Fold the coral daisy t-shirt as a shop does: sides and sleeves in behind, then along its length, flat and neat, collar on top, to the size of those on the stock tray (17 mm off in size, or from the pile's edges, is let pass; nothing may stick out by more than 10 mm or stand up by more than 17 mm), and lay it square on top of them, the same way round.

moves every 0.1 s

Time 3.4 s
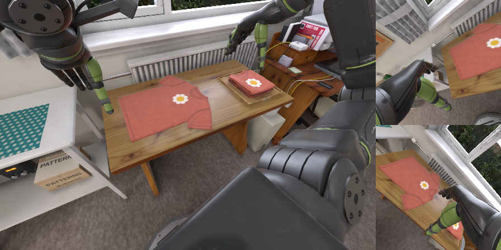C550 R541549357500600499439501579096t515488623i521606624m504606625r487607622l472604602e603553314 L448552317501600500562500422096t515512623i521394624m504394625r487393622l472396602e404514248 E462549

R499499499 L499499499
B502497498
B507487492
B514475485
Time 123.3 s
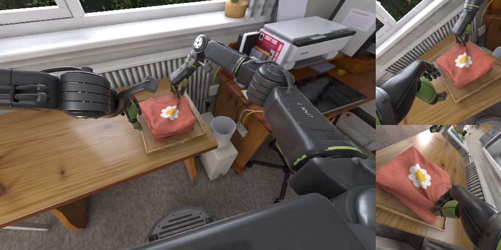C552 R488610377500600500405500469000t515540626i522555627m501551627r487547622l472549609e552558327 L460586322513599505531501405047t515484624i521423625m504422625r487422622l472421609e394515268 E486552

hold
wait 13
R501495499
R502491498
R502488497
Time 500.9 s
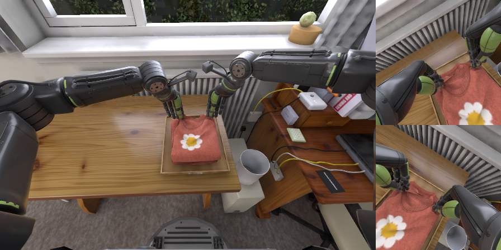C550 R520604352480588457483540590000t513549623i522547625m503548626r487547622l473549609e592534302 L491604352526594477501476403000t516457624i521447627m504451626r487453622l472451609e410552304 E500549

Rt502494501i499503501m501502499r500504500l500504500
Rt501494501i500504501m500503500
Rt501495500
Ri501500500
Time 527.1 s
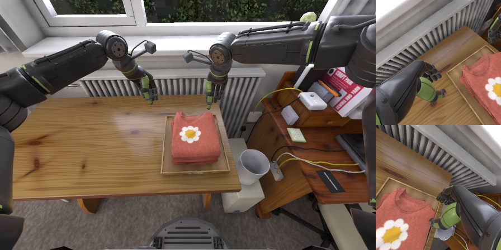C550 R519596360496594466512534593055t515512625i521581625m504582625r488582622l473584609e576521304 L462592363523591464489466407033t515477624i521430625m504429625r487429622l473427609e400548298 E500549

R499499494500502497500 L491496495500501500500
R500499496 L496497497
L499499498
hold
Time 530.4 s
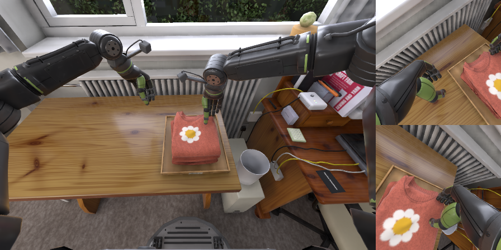C550 R517606350498594466514534593055t515512625i521581625m504582625r488582622l473584609e575521304 L460591362523591464488466407033t515477624i521430625m504429625r487429622l473427609e398548297 E500549

R501502499
R501501499
R501501500
hold
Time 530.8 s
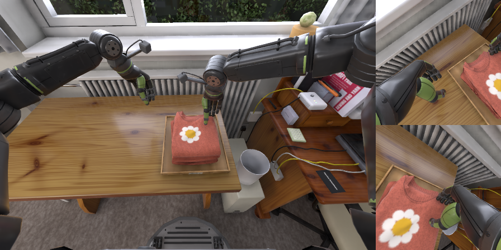C550 R517607350498594466514534593055t515512625i521581625m504582625r488582622l473584609e575521304 L460591362523591464488466407033t515477624i521430625m504429625r487429622l473427609e398548297 E500549

R501500501
R501500502
R501499503
R502499503
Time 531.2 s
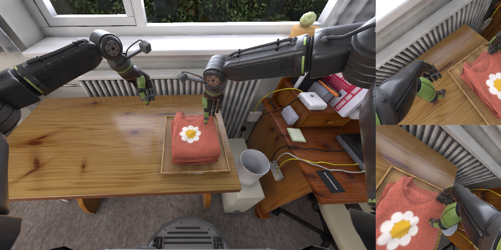C550 R517607352498594466514534593054t515512625i521581625m504582625r488582622l473584609e575522305 L460591362523591464488466407033t515477624i521430625m504429625r487429622l473427609e398548297 E500549

R502499502
R501499502
R501499501
hold
hold
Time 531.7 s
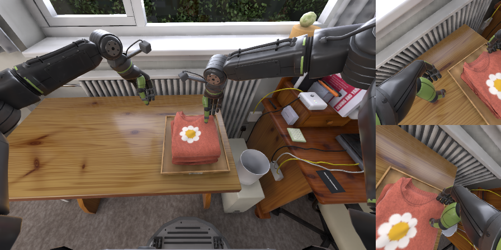C550 R517607353498594466514534593054t515512625i521581625m504582625r488582622l473584609e575523305 L460591362523591464488466407033t515477624i521430625m504429625r487429622l473427609e398548297 E500549

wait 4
R500498498
R500497497
R499496497
R499496496
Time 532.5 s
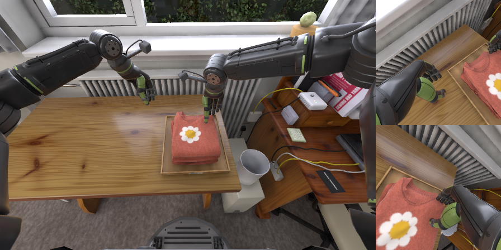C550 R517606352498594466514534593055t515512625i521581625m504582625r488582622l473584609e575522305 L460591362523591464488466407033t515477624i521430625m504429625r487429622l473427609e398548297 E500549

R499498495
R499499495
R499501496
R499502496
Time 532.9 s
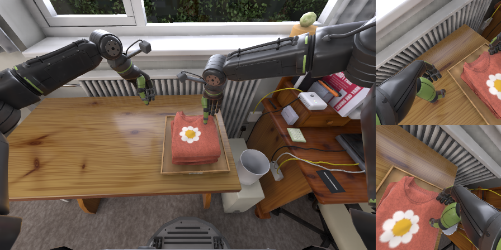C550 R517606350498594466514534593055t515512625i521582625m504582625r488582622l473584609e575522305 L460591362523591464488466407033t515477624i521430625m504429625r487429622l473427609e398548297 E500549

R500503497
R500503498
R500503499
R501502499
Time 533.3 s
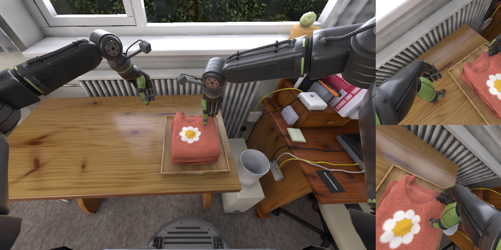C550 R516608350498594466514534593055t515512625i521582625m504582625r488582622l473584609e575522305 L460591362523591464488466407033t515477624i521430625m504429625r487429622l473427609e398548297 E500549

R501501499
hold
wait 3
R500500500
hold
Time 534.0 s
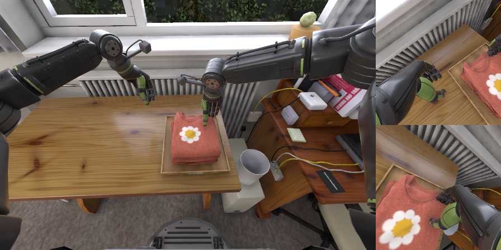C550 R516609350498594466514534593055t515512625i521581625m504582625r488582622l473584609e575523305 L460591362523591464488466407033t515477624i521430625m504429625r487429622l473427609e398548297 E500549

R501501500
R501500501
R501500502
R501500502i501501500
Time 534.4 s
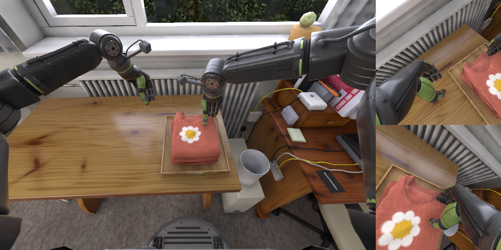C550 R516609351498594466514534593054t515512625i521581625m504582625r488582622l473584609e575523305 L460591362523591464488466407033t515477624i521430625m504429625r487429622l473427609e398548297 E500549

R502500502
R502500502
R502500502i500501500
R501499502
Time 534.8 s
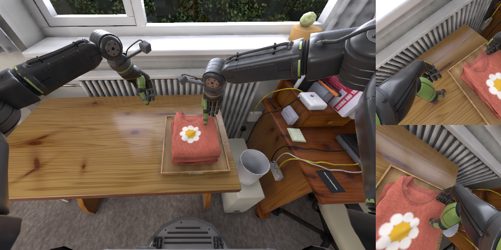C550 R517609352498594466514534593055t515512625i522581625m504582625r488582622l473584609e575524306 L460591362523591464488466407033t515477624i521430625m504429625r487429622l473427609e398548297 E500549

R501499502
R502499502
R502499501
R501499500
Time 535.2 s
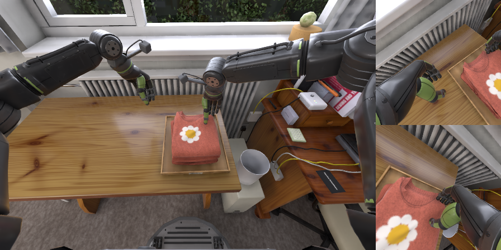C550 R517609353498594466514534593055t515512625i522582625m504582625r488582622l473584609e575524306 L460591362523591464488466407033t515477624i521430625m504429625r487429622l473427609e398548297 E500549

hold
Ri499500500
hold
R501499500
R501497501
R502495503
R502493505
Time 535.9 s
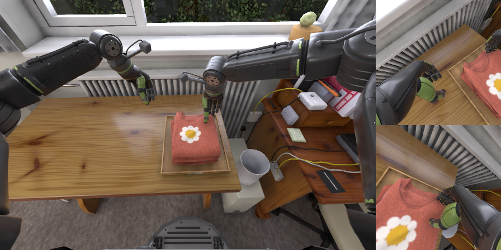C550 R517609354498594466514534593055t515512625i521582625m504582625r488582622l473584609e575524306 L460591362523591464488466407033t515477624i521430625m504429625r487429622l473427609e398548297 E500549

R502491505500501500500
R502489504e497496499
R502488505500500500500e497495499
R502487504
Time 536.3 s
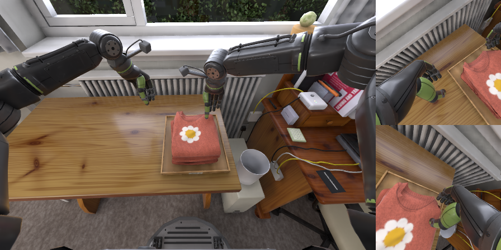C550 R518604357498594466515534593055t515512625i521582625m504582625r488582622l473584609e574523305 L460591362523591464488466407033t515477624i521430625m504429625r487429622l473427609e398548297 E500549

R502486503
R502487503
R501487502
R501488501
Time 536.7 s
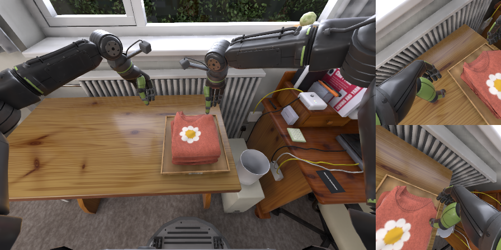C550 R518599358498594466515534593055t515512625i521582625m504582625r488582622l473584609e574521305 L460592362523591464488466407033t515477624i521430625m504429625r487429622l473427609e398548297 E500549

R501488501
R501490501
R501492500
hold
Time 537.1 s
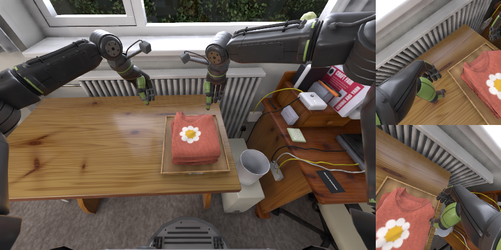C550 R519595359498594466515534593055t515512625i521582625m504582625r488582622l473584609e574520304 L460592362523591464488466407033t515477624i521430625m504429625r487429622l473427609e398548297 E500549

hold
hold
R504499498499499501500 L502501498t500511500i500489500m500489500r500488500l500491500
R508499497499499502500 L504503496499500500500
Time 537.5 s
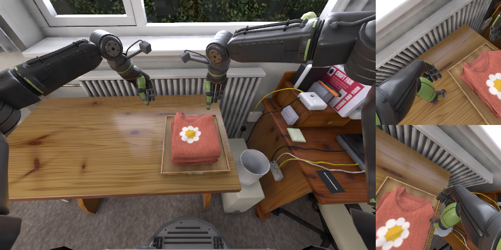C550 R519595359498594466514534593055t515512625i521582625m504582625r488582622l473584609e575520304 L460592362523591464488466407038t515479625i521427625m504427625r487426622l473424610e398548297 E500549

R512500497499499503500 L505504495498499501500l500492500
R514500496499498503500 L506504494498499501500i500497500l500496500
R514500496498498503500 L507505494498499500500
R514501496498498504500e514504496 L507506494498499500500
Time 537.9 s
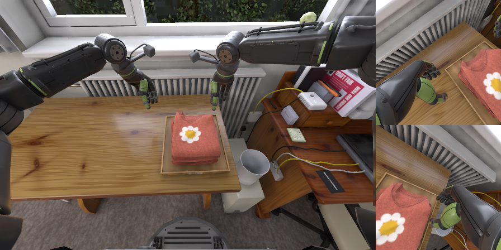C550 R524595358495593463510537592055t515512625i521582625m504582625r488582622l473584609e581522302 L462594360523589461489463408054t515488624i521418625m504418625r487417622l472416609e399549297 E500549

R514502496498498504500e514504495 L507507493498499500500
R514502496498498504500e515506496 L508507492497499500500
R513502496497497505500e514508497 L509507492497498500500
R511503497497497505500 L509507492497498500500
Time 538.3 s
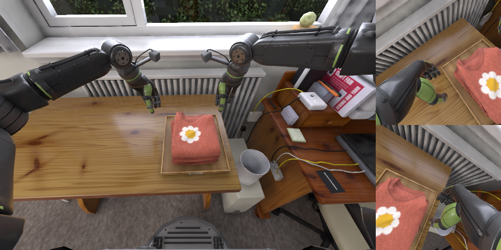C550 R530596357490591459504541591055t515512625i521582625m504582625r488582622l473584609e588524300 L466598357524588458491459409055t515488624i521418625m504418625r487417622l472416609e400550298 E500549

R509504497497497505500 L508509492497499500500
R507504497498497505500 L508508492498499500500
R505505498498498505500 L508508492498498500500
R504507498497498505500 L507507493497498500500
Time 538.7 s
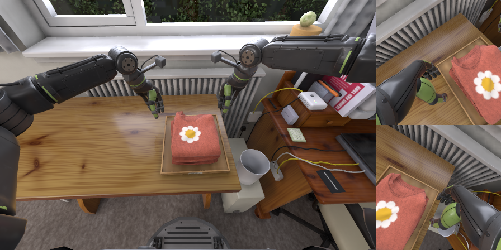C550 R533599356485588455497545589055t515512625i521582625m504582625r488582622l473584609e593528299 L469602353525586455493456411055t515488624i521418625m504418625r487417622l472416609e401552299 E500549

R503509498497497505500 L507507493497499500500
R502510498498497504500 L507506493498499500500
R502510498498498504500 L506506494498499500500
R501509498498498504500 L505505495498499500500
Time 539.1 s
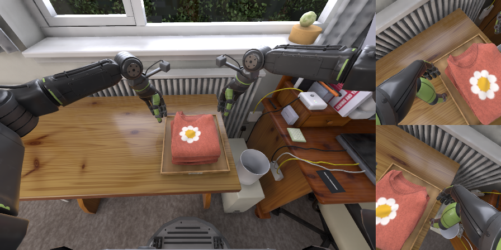C550 R534603355481585451491548587055t515512625i521582625m504582625r488582622l473584609e595533300 L472605351526584452495452412055t515488624i521418625m504418625r487417622l472416609e402553300 E500549

R501508499498498503500 L505504495498499500500e503498502
R501507499499499502500 L504503496e502498501
R500503499 L502501497
hold
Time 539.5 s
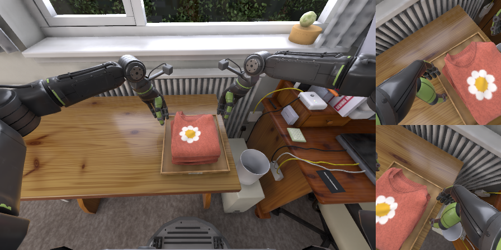C550 R534606355479583449487550586055t515512625i521582625m504582625r488582622l473584609e596536300 L474607349526583451495450413055t515488624i521418625m504418625r487417622l472416609e403553300 E500549

hold
hold
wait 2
L499499500
hold
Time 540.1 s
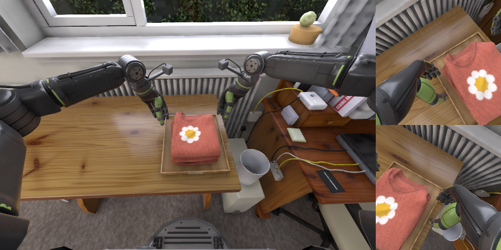C550 R534606355479583449487550586055t515512625i521582625m504582625r488582622l473584609e596536300 L474607349526583451496451413055t515488624i521418625m504418625r487417622l472416609e403553300 E500549

hold
hold
L500495495
L500492492
L500489490
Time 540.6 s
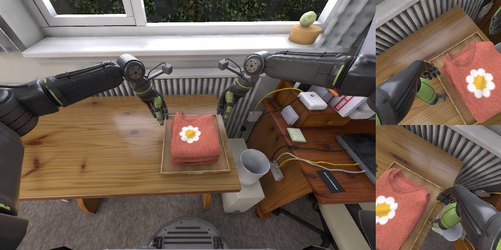C550 R534606355479583449487550586055t515512625i521582625m504582625r488582622l473584609e596536300 L474605348526583451496450413055t515488624i521418625m504418625r487417622l472416609e402552300 E500549

L500488488
L500488486
L500490485
L501491485500500501500
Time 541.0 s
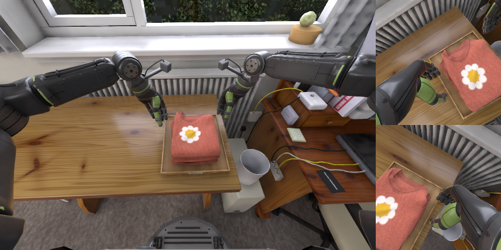C550 R534606355479583449487550586055t515512625i521582625m504582625r488582622l473584609e596536300 L474601342526583451496451413055t515488624i521418625m504418625r487417622l472416609e399550298 E500549

L502493485501501502500
L505494484503501502500
L508495483503501502500
L511495483503501503500
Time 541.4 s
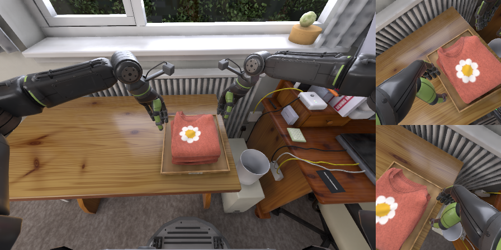C550 R534606355479583449487550586055t515512625i521582625m504582625r488582622l473584609e596536300 L476598336523586454496453412055t515488624i521418625m504418625r487417622l472416609e398549297 E500549

L514495483503501503500
L516496484503501503500
L517497483503502503500
L516497484504502503500e510492506
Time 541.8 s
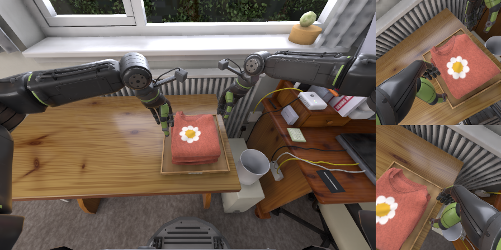C550 R534606355479583449487550586055t515512625i521582625m504582625r488582622l473584609e596536300 L483597329518589457496457410055t515488624i521418625m504418625r487417622l472416609e402546299 E500549

L516497484504501502500e511491506
L514497484503501502500
L512498484502501503500
L510500485502501502500
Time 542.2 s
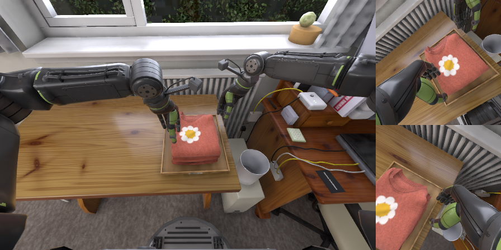C550 R534606355479583449487550586055t515512625i521582625m504582625r488582622l473584609e596536300 L489597323514591461496461408055t515488624i521418625m504418625r487417622l472416609e406543302 E500549

L508503485502501501500
L505508485
L503513487
L502514491
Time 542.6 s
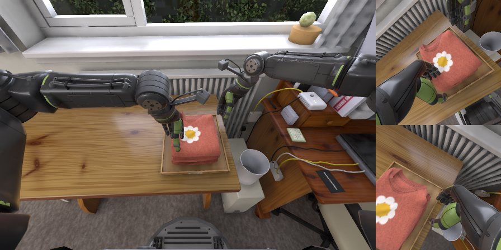C550 R534606355479583449487550586055t515512625i521582625m504582625r488582622l473584609e595536300 L492599317512592463496463407055t515488624i521418625m504418625r487417622l472416609e408545303 E500549

L501513495
L500511498
L500509499
L500505499
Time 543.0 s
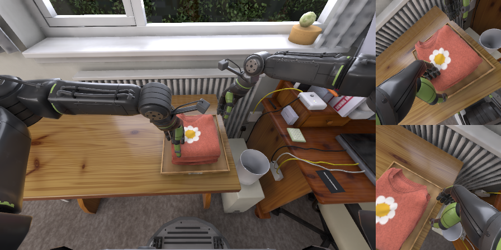C550 R534606355479583449487550586055t515512625i521582625m504582625r488582622l473584609e595536300 L492606316512592462496462407055t515488624i521418625m504418625r487417622l472416609e409548303 E500549

hold
hold
L499500500
hold
L500501499
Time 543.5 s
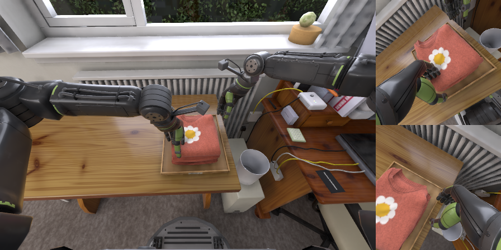C550 R534606355479583449487550586055t515512625i521582625m504582625r488582622l473584609e595536300 L492606316513592462496463407055t515488624i521418625m504418625r487417622l472416609e409548303 E500549

L500501499
hold
L499500499
L499500498
L500499496
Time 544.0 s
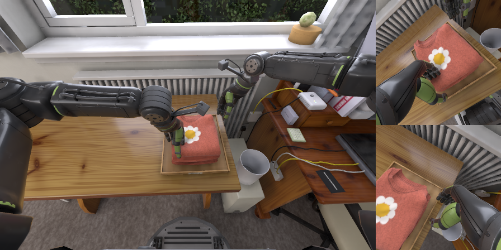C550 R534606355479583449487550586055t515512625i521582625m504582625r488582622l473584609e595536300 L492607316513592462496463407055t515488624i521418625m504418625r487417622l472416609e409549303 E500549

L500499496
L500499496
hold
L500499497
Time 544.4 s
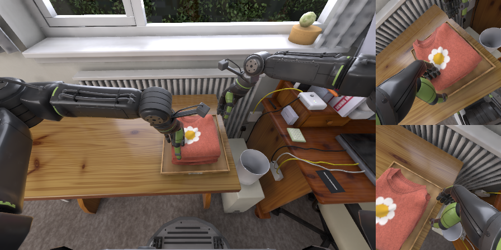C550 R534606355479583449487550586055t515512625i521582625m504582625r488582622l473584609e595536300 L492607314512592462496463407055t515488624i521418625m504418625r487417622l472416609e409548304 E500549

hold
hold
hold
hold
R499500498 L499494499
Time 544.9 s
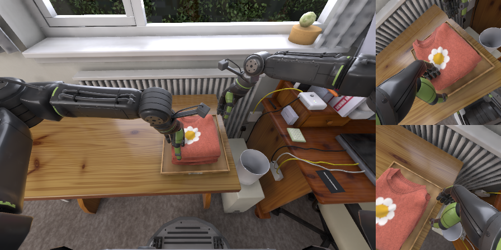C550 R534606355479583449487550586055t515512625i521582625m504582625r488582622l473584609e595536300 L492607314512592462496462407055t515488624i521418625m504418625r487417622l472416609e409548304 E500549

R499500496 L499489498
R500501495 L500486499
R500501495 L500485499
R499501495 L499486500
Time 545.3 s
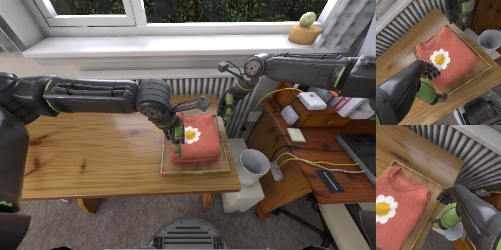C550 R534607353479583449487550586055t515512625i521582625m504582625r488582622l473584609e596536300 L492601314513592462496463407055t515488624i521418625m504418625r487417622l472416609e409546303 E500549

R499501495 L497488501500499499500e495492497
R498501495 L496490502500499497500
R497501495 L494490503
R497501495 L491490506500499498500
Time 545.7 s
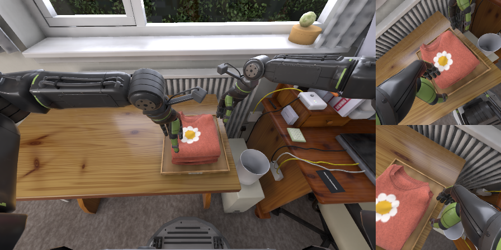C550 R533608351479583449487549586055t515512625i521582625m504582625r488582622l473584609e597536299 L490596316516591463496463407055t515488624i521418625m504418625r487417622l472416609e406543302 E500549

R497501495 L488491509500499497500
R496501495 L486492511500499497500
R495501496 L484493512500499498500
R494500497 L483493513500499498500
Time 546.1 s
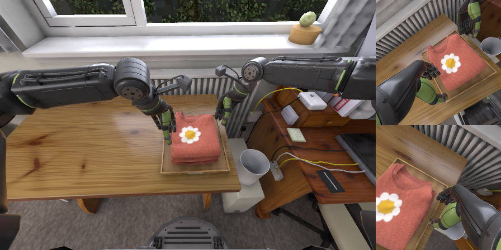C550 R531609350479583449488550586055t515512625i521582625m504582625r488582622l473584609e597536299 L484593321520591463496463407055t515488624i521418625m504418625r487417622l472416609e400544298 E500549

R494500497 L481494515500499498500
R494499498 L480495516499499498500
R495499498 L481496516500499498500
R496498499 L482497515500500498500
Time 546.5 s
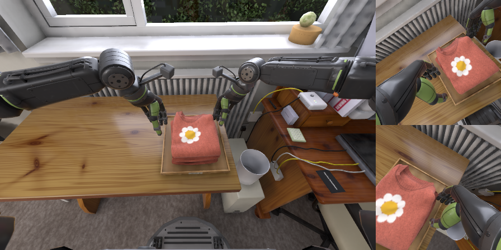C550 R529609349479583449487550586055t515512625i521582625m504582625r488582622l473584609e596536300 L476592328523590463496463407055t515488624i521418625m504418625r487417622l472416609e394545293 E500549

R496498499 L483498514500500498500
R496498499 L485499513500499499500
R497498499e497497501 L488499510500499499500
Re497497501 L493499505
